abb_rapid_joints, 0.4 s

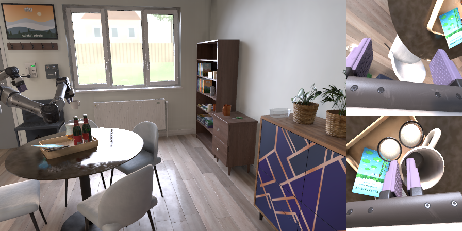R joints -16 69 41 126 -101 97 -8, 372 -490 1127, 42 6 -90, 46 -87 16, 12. L joints 86 27 -66 112 91 -92 -125, 461 23 1194, 11 -33 -94, -51 -83 23, 94. Torso joints 380. Base. Camera -1211 -1667 1469, 94 21 -25, 22 -98 -1
T_ROB_R: MoveAbsJ [-15.5,68.6,40.6,126.2,-100.9,96.5,-7.6], vmax, fine, tool0;
T_ROB_R: g_MoveTo 11.7;
T_ROB_L: MoveAbsJ [86.5,26.6,-65.7,111.7,90.6,-92.1,-125.3], vmax, fine, tool0;
T_ROB_L: g_MoveTo 94.0;
Set_torso [379.9];
Set_base [0.0,0.0,0.0];

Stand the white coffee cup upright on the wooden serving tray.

T_ROB_R: MoveAbsJ [-15.5,68.8,40.7,126.0,-100.9,96.5,-7.8], vmax, fine, tool0;
T_ROB_R: g_MoveTo 0.0;
T_ROB_L: MoveAbsJ [86.5,26.4,-65.7,111.6,90.6,-92.1,-125.3], vmax, fine, tool0;
Set_base [-23.9,52.5,1.4];
